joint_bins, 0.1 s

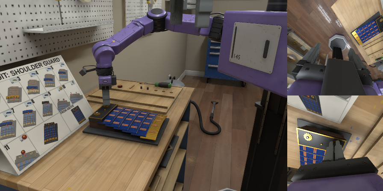R joints 102 44 58 79 80 82 18, 580 -297 79, 0 0 -100, -20 -98 0, 8. L joints 165 7 22 84 20 -103 53, 484 157 434, 0 0 -100, 0 -100 0, 94. Torso joints 735. Base. Camera 762 610 462, -34 -87 -36, -93 36 1

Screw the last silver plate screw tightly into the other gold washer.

127 128 129 128 127 128 157 14 128 128 128 128 128 128 128 255 128 128 128 128
